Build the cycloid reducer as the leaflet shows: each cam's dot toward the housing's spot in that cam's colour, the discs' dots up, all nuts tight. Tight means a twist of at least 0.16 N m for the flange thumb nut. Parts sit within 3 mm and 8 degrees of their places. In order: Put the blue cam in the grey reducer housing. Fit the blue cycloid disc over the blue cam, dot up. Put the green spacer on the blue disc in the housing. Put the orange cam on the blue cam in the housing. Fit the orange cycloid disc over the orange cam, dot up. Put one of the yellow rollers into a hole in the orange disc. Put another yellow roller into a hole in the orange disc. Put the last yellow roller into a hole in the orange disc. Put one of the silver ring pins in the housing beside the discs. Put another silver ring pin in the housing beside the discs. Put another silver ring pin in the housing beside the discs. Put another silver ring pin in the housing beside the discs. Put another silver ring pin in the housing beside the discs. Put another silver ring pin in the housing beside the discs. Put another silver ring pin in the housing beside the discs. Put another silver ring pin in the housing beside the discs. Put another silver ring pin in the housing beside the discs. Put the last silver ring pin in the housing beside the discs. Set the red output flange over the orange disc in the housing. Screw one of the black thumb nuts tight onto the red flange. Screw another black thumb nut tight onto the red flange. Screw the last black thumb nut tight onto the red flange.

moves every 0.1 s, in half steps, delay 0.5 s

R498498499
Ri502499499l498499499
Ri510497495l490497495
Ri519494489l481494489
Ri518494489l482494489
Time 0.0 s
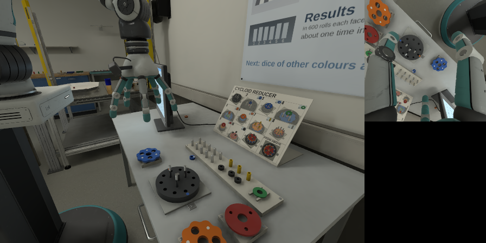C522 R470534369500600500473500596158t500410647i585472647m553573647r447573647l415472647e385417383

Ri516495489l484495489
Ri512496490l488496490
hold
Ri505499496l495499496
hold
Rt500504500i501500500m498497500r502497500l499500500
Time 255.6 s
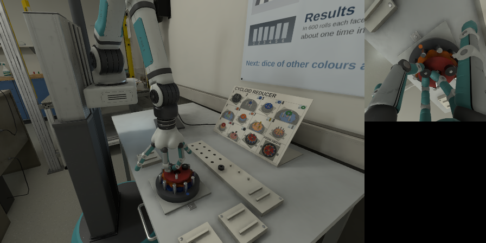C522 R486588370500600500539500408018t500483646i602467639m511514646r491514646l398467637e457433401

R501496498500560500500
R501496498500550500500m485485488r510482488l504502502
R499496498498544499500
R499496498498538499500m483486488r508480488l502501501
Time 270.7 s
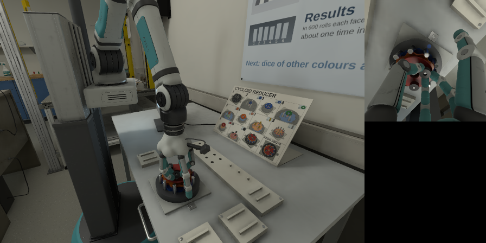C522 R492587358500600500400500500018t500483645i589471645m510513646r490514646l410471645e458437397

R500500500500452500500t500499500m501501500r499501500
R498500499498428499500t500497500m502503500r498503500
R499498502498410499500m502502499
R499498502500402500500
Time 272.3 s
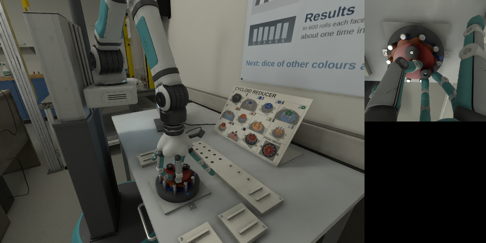C522 R492587358500600500468500405031t500477647i608465634m514519647r486519646l391465633e458437397

R500498500500400500500
R500498500500400500500i505498495
R498498501500400500500
R498498501499400502500
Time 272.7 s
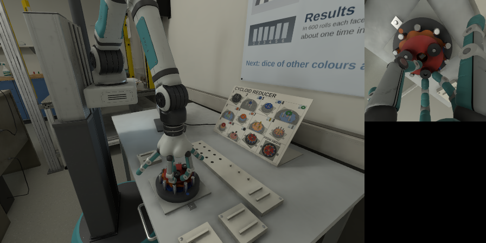C522 R492588358500600500544500410032t500476646i609464633m514519647r486519646l387464629e458437397

R498498501499400502500
R499500502500400500500
R499500502500400500500i502500498
R500498500500400500500
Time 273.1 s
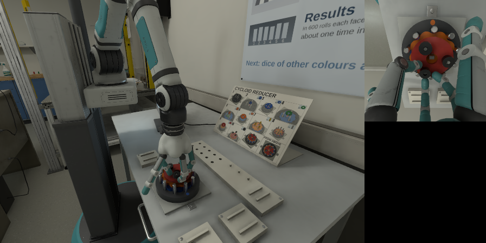C522 R492587358501600500594500466032t500476646i607465635m514519647r486520646l387463629e458437397

R499498502500400500500i505499496
R498498501498400499500
R498498501498400499500
R498498501500400500500
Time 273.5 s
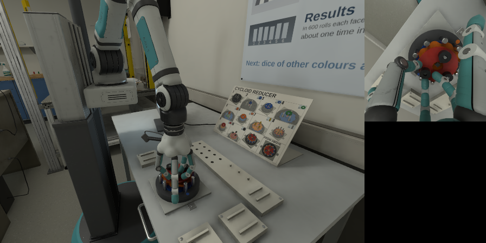C522 R492588358500600500591500541032t500476646i608464633m514519647r486520646l387463629e458437397

R500498500500402500500t500501500m499499500r501499500
R500498500500412500500t500505500m497496500r502497500
R499498502500430500500
R498498501500460500500t500505500m497496500r503497500
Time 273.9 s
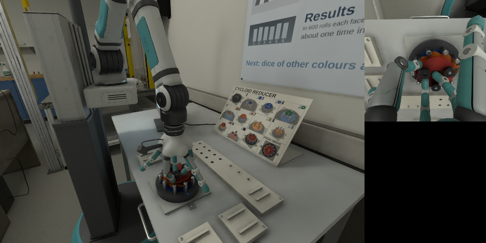C522 R492588358500600500536500593032t500476646i609465633m514519647r486520646l387463629e458437397

Rt500505500m497496500r503497500
Rt500503500m497496500r503497500
R499500502t500500499m499499499r502496500
R499500502500504500500t500506497m496495497r502496498l501500501
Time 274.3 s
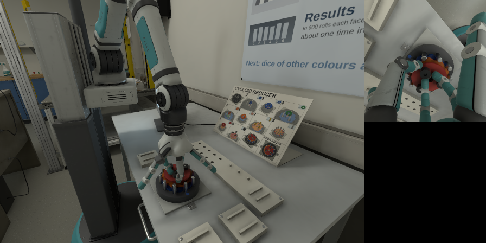C522 R492587358500600500465500594030t500477647i611464631m513518647r486519646l387463629e458437397

R499500502500530500500t500515491i498500501m492489492r507491493l505502504
R500500500500558500500t500523486i495501504m488483488r511485489l506502505
R499498502500580500500t500521487i493502506r510486490l506502505
R498498501500594500500t500522486i494502505m487483487r510484489l506502505
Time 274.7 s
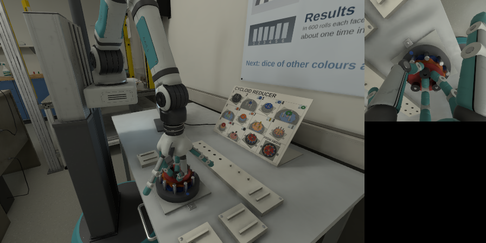C522 R492587358500600500449500586021t500482647i612464631m511515648r489516647l387463629e458437397

R498498501500600500500m486483487l506502505
R499498502500600500500i497501502l506502504
R499498502500600500500l506502504
R499498502498602499500i498501501l506502504
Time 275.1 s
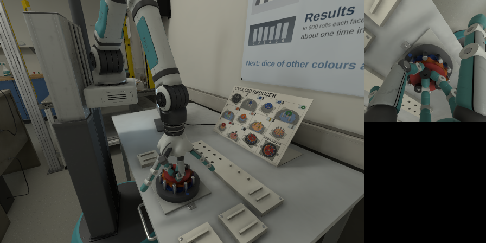C522 R492588358500600500470500595018t500483646i608465634m511513647r491515646l391465632e458437397

R499498502498602499500i497501502l507502504
R498498501501600498500i496501503l507502504
R498498499501600498500i495502503r510484489l506502503
R500498500500600500500i498501501l506502503
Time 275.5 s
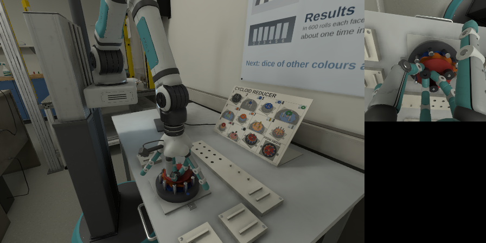C522 R492588358500600500542500591018t500483646i602467639m510513646r491514646l397467638e458437397

R499498502500600500500i501500499
R498498501500600500500i499500500
R498498499500600500500
R498498499500600500500i496501502
